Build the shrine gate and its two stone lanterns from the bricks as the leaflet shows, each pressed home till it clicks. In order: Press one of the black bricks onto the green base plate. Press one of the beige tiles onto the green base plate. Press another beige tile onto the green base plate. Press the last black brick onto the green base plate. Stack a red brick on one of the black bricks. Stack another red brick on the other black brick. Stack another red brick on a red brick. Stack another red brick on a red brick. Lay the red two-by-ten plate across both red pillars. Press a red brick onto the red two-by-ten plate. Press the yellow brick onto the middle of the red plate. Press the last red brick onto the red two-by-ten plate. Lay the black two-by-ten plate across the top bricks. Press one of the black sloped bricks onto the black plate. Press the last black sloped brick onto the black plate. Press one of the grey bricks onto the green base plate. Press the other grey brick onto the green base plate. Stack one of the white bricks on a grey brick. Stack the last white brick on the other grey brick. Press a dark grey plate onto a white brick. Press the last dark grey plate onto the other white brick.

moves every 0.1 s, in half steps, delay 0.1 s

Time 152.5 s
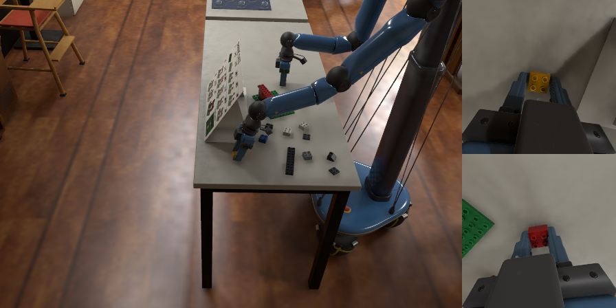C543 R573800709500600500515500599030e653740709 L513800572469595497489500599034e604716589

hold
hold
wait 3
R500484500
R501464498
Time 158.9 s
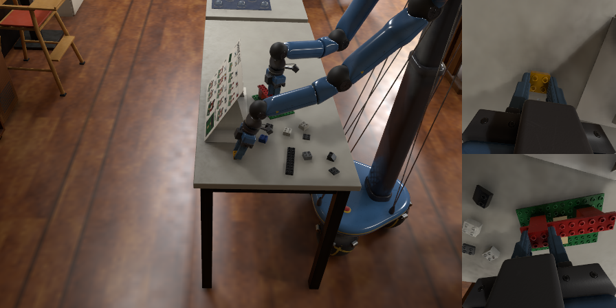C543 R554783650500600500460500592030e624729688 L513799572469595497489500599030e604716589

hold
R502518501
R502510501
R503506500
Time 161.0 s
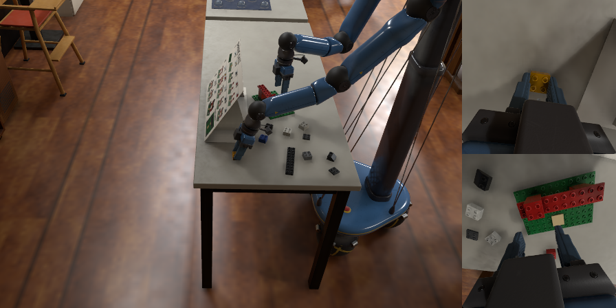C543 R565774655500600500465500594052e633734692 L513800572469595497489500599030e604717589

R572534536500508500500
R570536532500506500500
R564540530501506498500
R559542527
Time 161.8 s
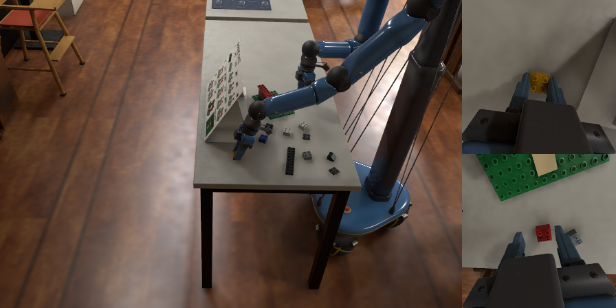C543 R593791669500600500474501596052e663741708 L513800572469595497489500599030e604717589

R516534509
R509528505
R505522504
R504516501
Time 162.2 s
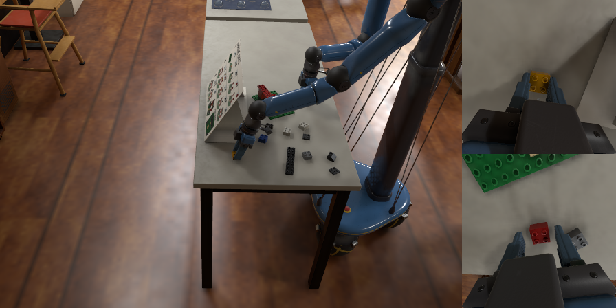C543 R596798671500600500474500597052e666741710 L513800572469595497489500599030e604717589

R503508500
hold
hold
R500498500500500500460
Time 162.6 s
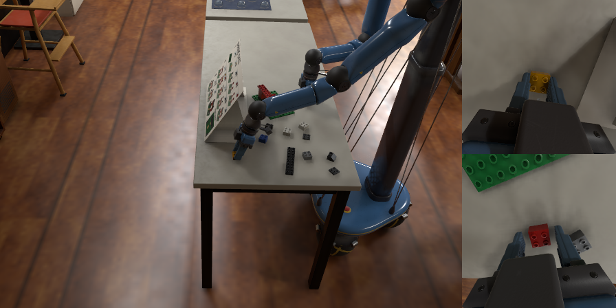C543 R597800671500600500474500597052e666741710 L513800572469595497489500599030e604717589

R500500500500500500460
R500500500500500500460
hold
R500498500500500500460
R500500500500500500466
R500500500
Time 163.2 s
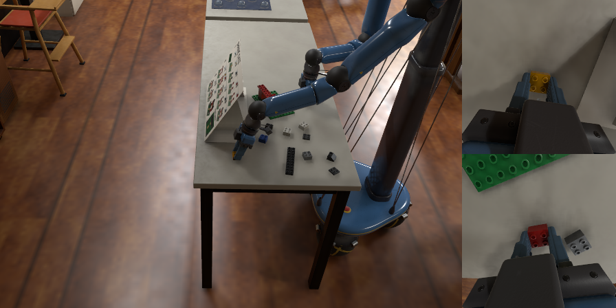C543 R597800671500600500474500597031e666741710 L513800572469595497489500599030e604717589

hold
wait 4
R500484500
R497468500
R489452501
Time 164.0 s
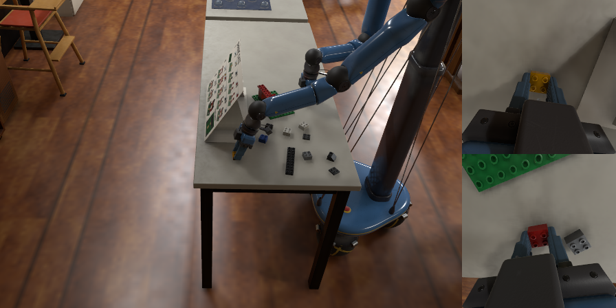C543 R597799671500600500474500597030e666741710 L513800572469595497489500599030e604717589

R476440500500498500500
R455434503500496500500
R435436504501494498500
R422448504501494498500
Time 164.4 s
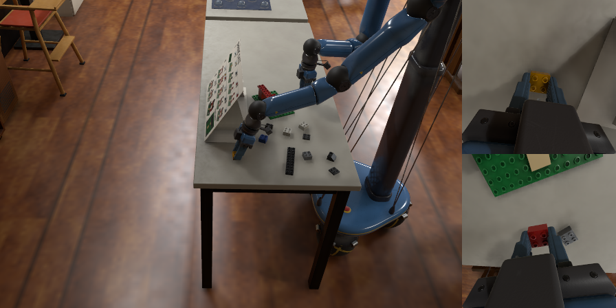C543 R589785671500600499472501596030e657741705 L513800572469595497489500599030e604717589

R417462504500492500500
R415468506502492501500
R415472506502492501500
R417480504499492502500
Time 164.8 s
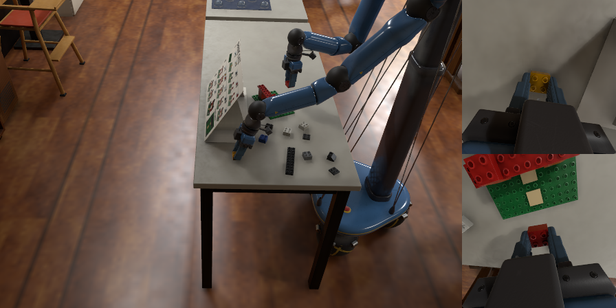C543 R570776672501600500466500594030e640737700 L513800572469595497489500599030e604717589

R421488502499494502500
R428492501502494501500
R436496500502496501500
R448508499499496502500
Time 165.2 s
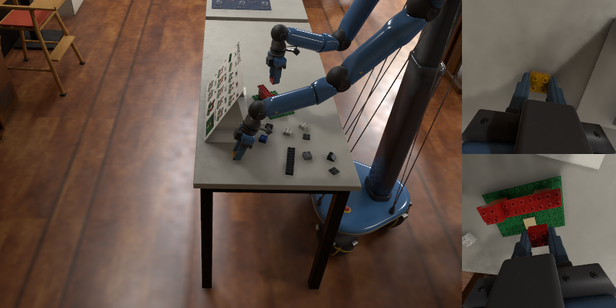C543 R555774673501600500462500592030e628733697 L513800572469595497489500599030e604717589

R459518499
R472522499
R486524498
R496522499
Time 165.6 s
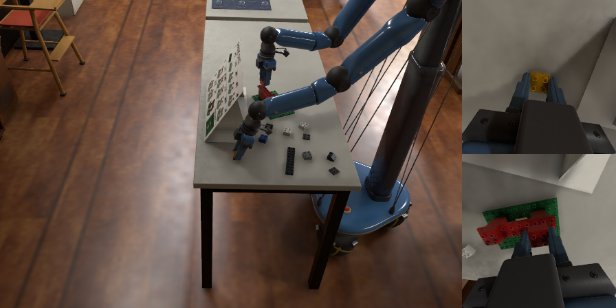C543 R545777672501600500460501592030e621729696 L513800572469595497489500599030e604717589

R500516500
hold
hold
hold
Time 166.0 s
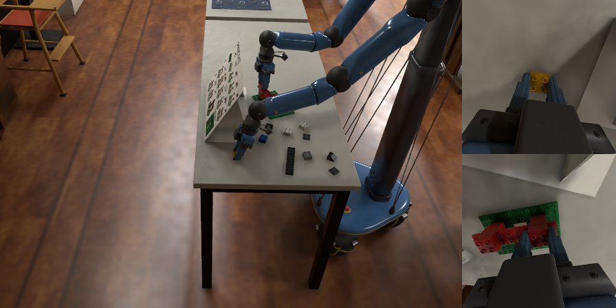C543 R544781672500600500460500592030e621729696 L513800572469595497489500599030e604717589

R502500501
R502502501
R502502501
R502502501
R500502500
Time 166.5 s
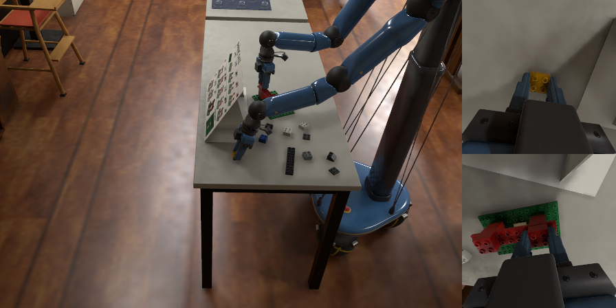C543 R545781672500600500460501592030e621729696 L513800572469595497489500599030e604717589

R501502498
R501502498500498500500
hold
R500502500500500500500
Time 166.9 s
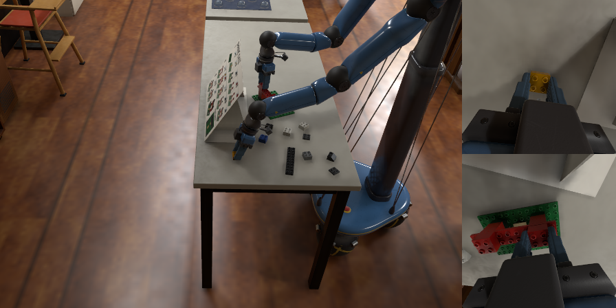C543 R545782672500600500459500591030e621729696 L513800572469595497489500599030e604717589

hold
hold
L500500500
R502502501
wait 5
R503502503
hold
hold
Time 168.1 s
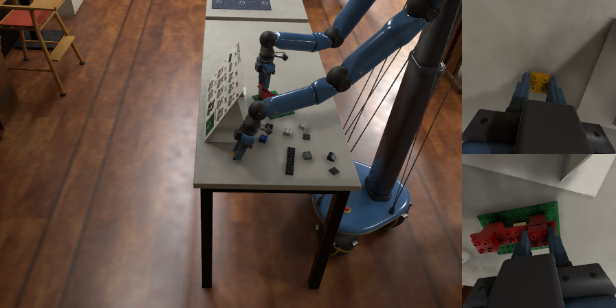C543 R545782673500600500460500592030e621729696 L513800572469595497489500599030e604717589

hold
R500502500
R500504500
R500506500
R502510501
R502514501
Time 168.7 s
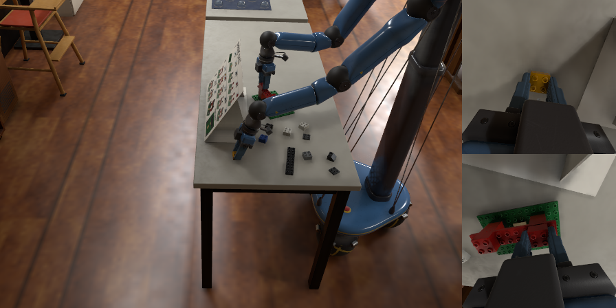C543 R545782673500600500460500592030e621729696 L513800572469595497489500599030e604716589

R502518501
R502522501
R502524501
R502526501
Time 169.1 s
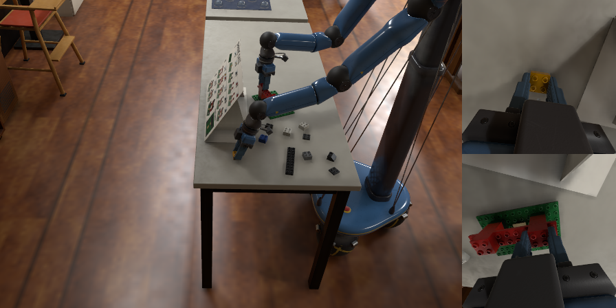C543 R545783673500600500460500592030e621729696 L513800572469595497489500599030e604716589

hold
hold
R503516500
R503508500
R503504500
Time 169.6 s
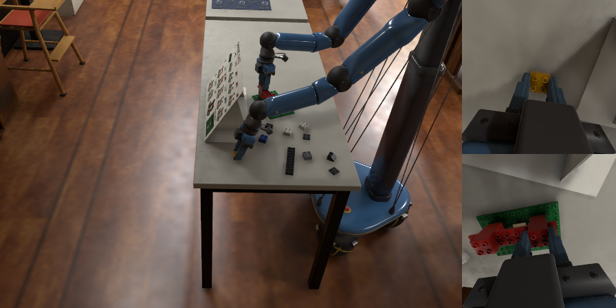C543 R545783673500600500460500592030e621729696 L513800572469595497489500599030e604717589

R503502500500500500516
hold
hold
hold
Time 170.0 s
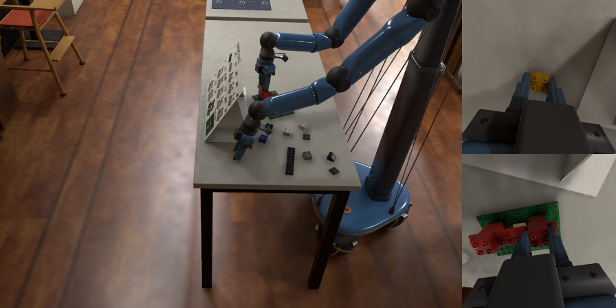C543 R545783673500600500460500592037e622729696 L513800572469595497489500599030e604717589

hold
hold
R507484501
R517470505500498500500
R540470511500490500500
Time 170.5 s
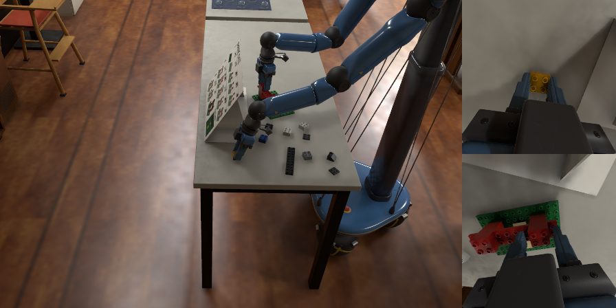C543 R546782673500600500460500592046e622730696 L513800572469595497489500599030e604717589

R564478518500484500506
R585492524501482498500
R598504527501480498500
R601512527500480500500
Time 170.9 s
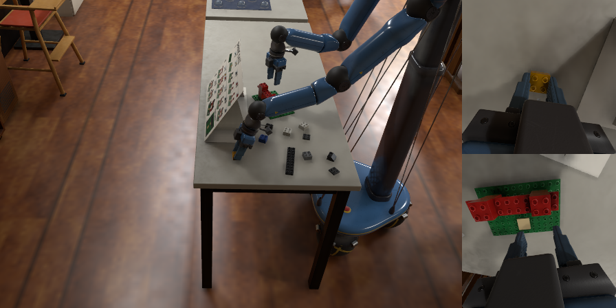C543 R559777676500600500451500587046e634735700 L513800572469595497489500599030e604716589

R598516527498482499500
R595522528500484497500
R594526529501486498500
R588532527500488500500
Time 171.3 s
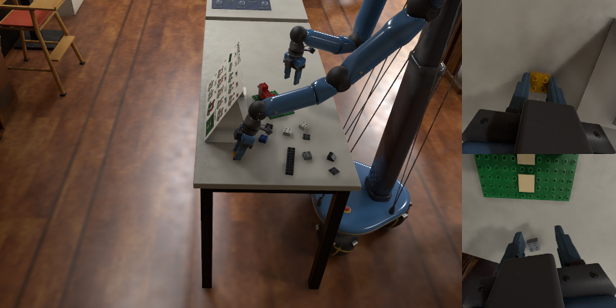C543 R583781683500600500438500578052e660741708 L513800572469595497489500599030e604717589

R575536523500492500500
R552536516
R530532508
R514520502
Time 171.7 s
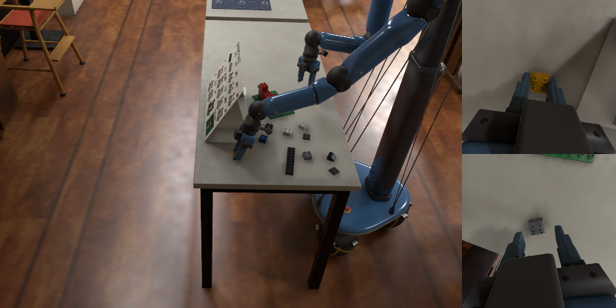C543 R597788688500600500434500575052e673741712 L513800572469595497489500599030e604717589

R503508500
hold
hold
R500498500 L504482498
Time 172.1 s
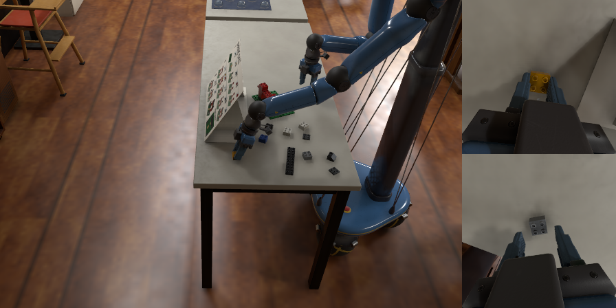C543 R599791688500600500434500575052e675740712 L513800572469595497489500599030e604717589

L508464497
L525454495500506500500
L544450496500512500500
L561452506500522500500
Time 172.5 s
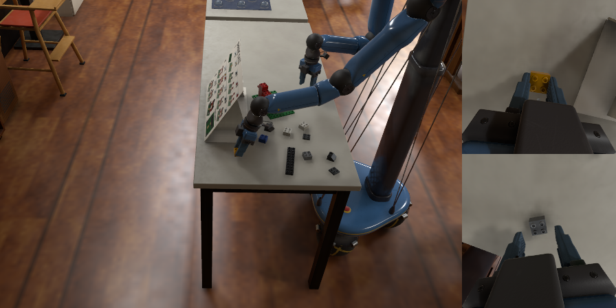C543 R599791688500600500434500575052e674740712 L517792572469595498492500600030e614724590

L572458518500530500500
L570466532500534500500
L564472545500536497500
L556474560500536497500
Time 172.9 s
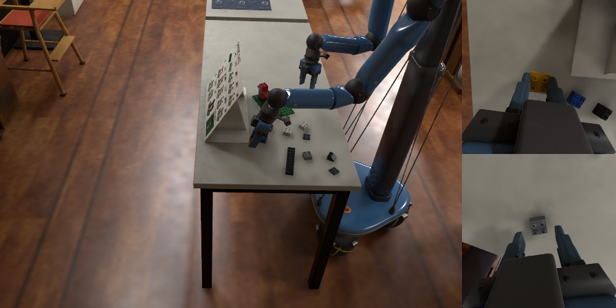C543 R599791688500600500434500575052e674740712 L530783575468595503511500599030e626732592

L550474570500536500500
L545474579500536500500
L541476587501536498500
L536478593501534498500
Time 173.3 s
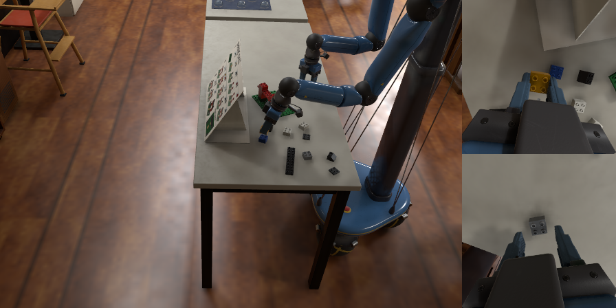C543 R599791688500600500434500575052e674740712 L543777593471595512541501591030e638737598

L532480594501534498500
L525480593501532498500
L519482594500532500500
L516486597500532500500
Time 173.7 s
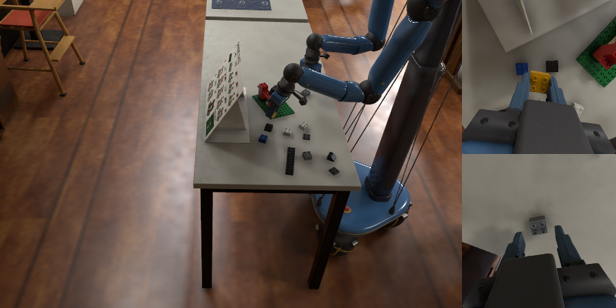C543 R599791688500600500434500575052e674740712 L548773611475595518560500580030e640737601

L514488597501530498500
L508490597503530500500
L505492595503530500500
L503494590500528500500
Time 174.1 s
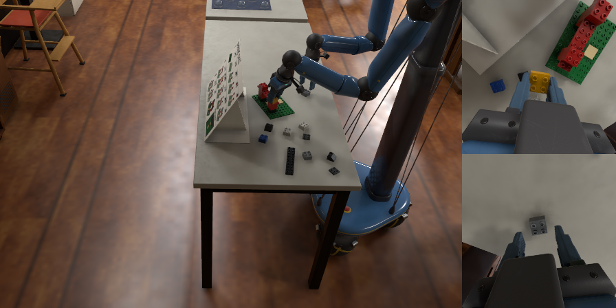C543 R599791688500600500434500575052e674740712 L551770632480595524577500564030e638737606

L502500586500526500500
L497506580502524501500
L495512570502520501500
L495520554500514500500
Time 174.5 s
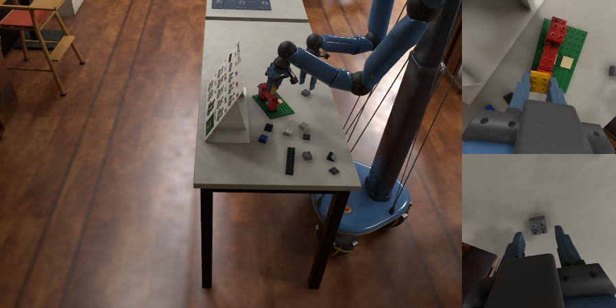C543 R599791688500600500434500575052e674740712 L551770652486595527589500546030e633734612

L495528539
L496530520500502500500
L498530506
L499524502
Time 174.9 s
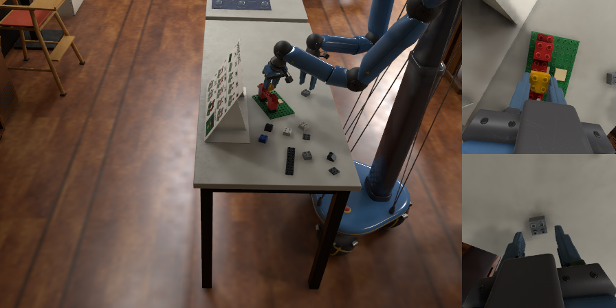C543 R599791688500600500434500575052e674740712 L550776661488595528591500540030e630733615

L502518501502500501500
hold
L500502500
hold
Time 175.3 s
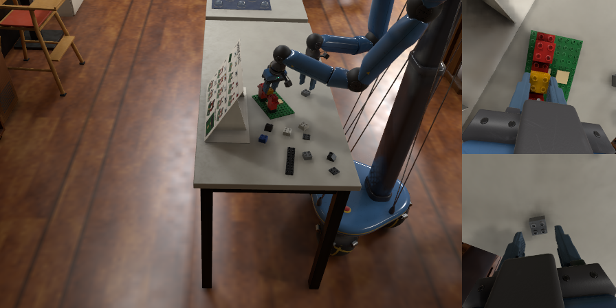C543 R599791688500600500434500575052e674740712 L550780661487595528592500540030e631733615

hold
L500500500
L499502502
hold
L502504501
L503504500
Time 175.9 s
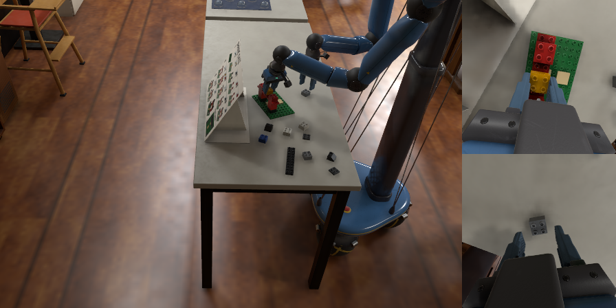C543 R599791688500600500434500575052e674740712 L550780662487595528592500540030e631733615

L501504498
hold
hold
hold
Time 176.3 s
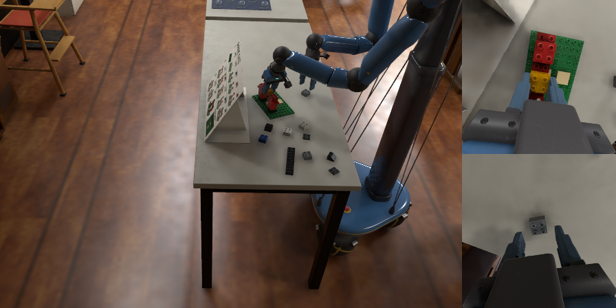C543 R599791688500600500434500575052e674740712 L550781662487595528592500540030e631733615

hold
hold
L502500501
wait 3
L500502500
L500506500
L502510501
L502514501
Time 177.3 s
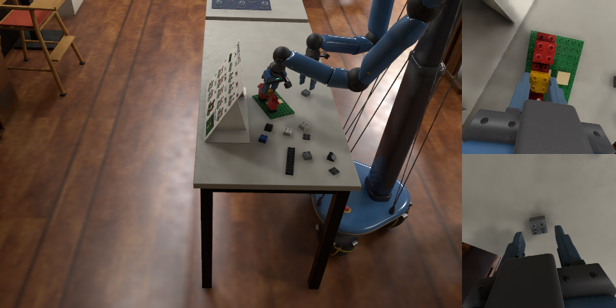C543 R599790688500600500434500575052e674740712 L550782662487595528592500540030e631733615

L502520501
L502524501500502497500
L502522501
hold
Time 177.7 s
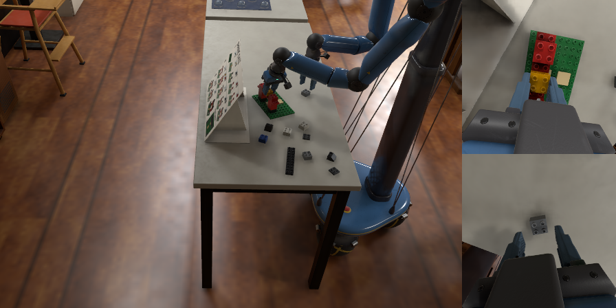C543 R599790688500600500434500575052e674740712 L550782662487595529592500540030e631733615

hold
L503514500
L501506498
L501504498
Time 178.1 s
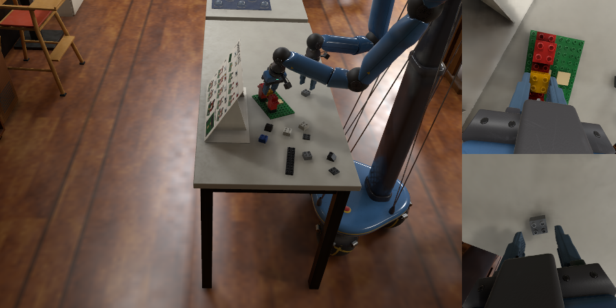C543 R599791688500600500434500575052e674740712 L550782662488595529592500540030e631733615

L501502498500500500516
L501500498
hold
hold
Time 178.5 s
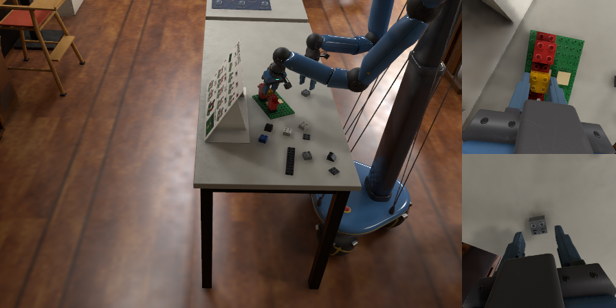C543 R599791688500600500434500575052e674740712 L550782662488595529592500540038e631733615

hold
hold
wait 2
R500494500e500492500 L500494500e499492502
R500482500e500480500 L500482500e499480502
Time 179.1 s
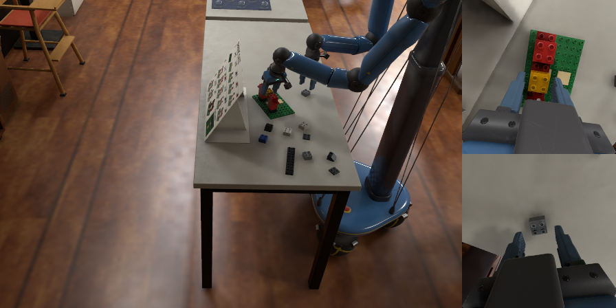C543 R599790688500600500434500575052e674740712 L550782661488595529592500540046e631733615

R500468500e500466500 L500468500e499466502
R500458500e500460500 L500458500e500460500
R500460500e500460500 L500460500e500458500
R503474500e500470500 L500474500e500470500
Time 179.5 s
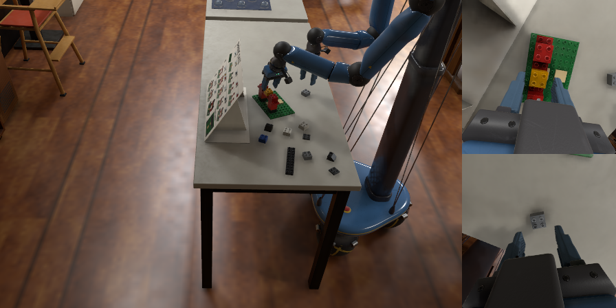C543 R599783688500600500434500575052e674734712 L550775661488595529592500540046e631727615

hold
R500500500
hold
hold
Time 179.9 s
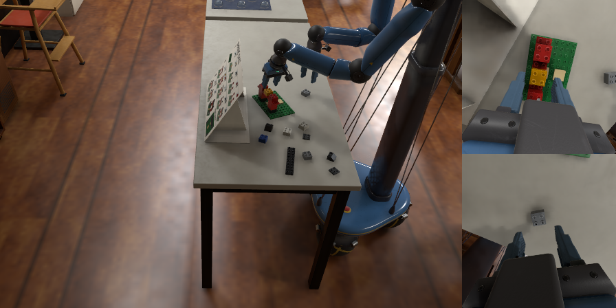C543 R599781688500600500434500575052e675730712 L550773661488595529592500540046e631723615

R500498500
L502498494
L504496480
L507496461
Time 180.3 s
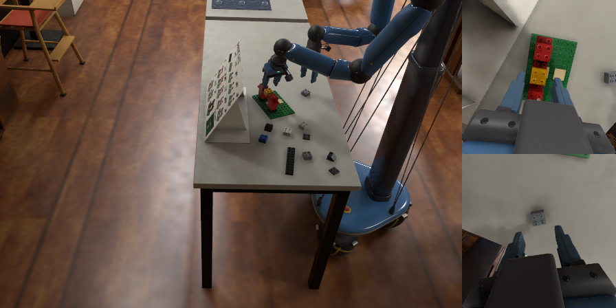C543 R599781688500600500434500575052e674730712 L550772660488595529592500540046e632723614

L510498443
L514498427
L516500415496504499500
L519502408494510498500
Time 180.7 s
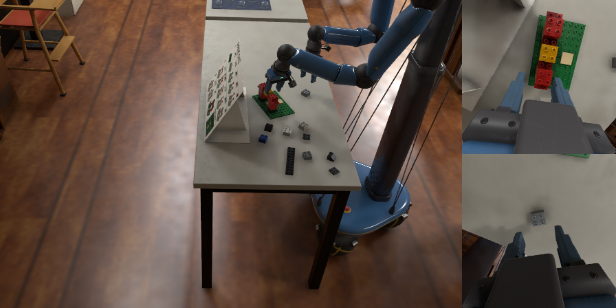C543 R599781688500600500434500575052e674730712 L553772646488595528592500539046e636725610

L520506404494512498500
L520510401493512496500
L517512401491514498500
L516514403491516498500
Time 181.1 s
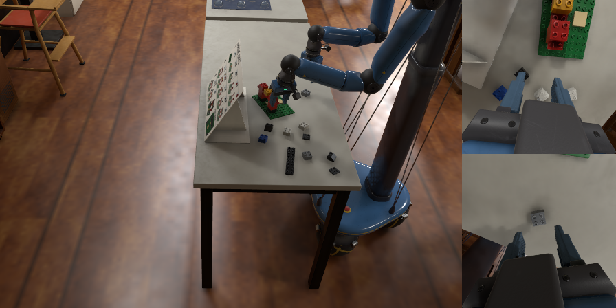C543 R599781688500600500434500575052e674730712 L557774625492597525595500531046e640727604

L518516404490516496500
L519518405489516498500
L520520404489518498500
L522522399489520498500
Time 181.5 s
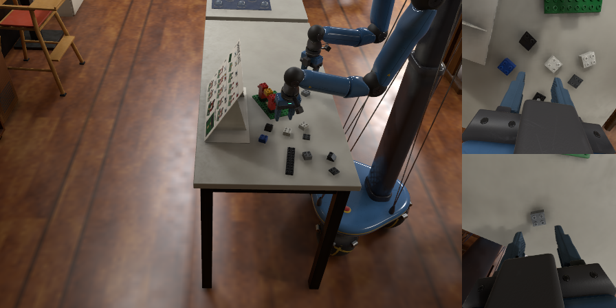C543 R599781688500600500434500575052e674730712 L561777603496598519598500518046e642728600

L520528401487522499500
L521534406484524500500
L518536415484526500500
L516538427484524500500
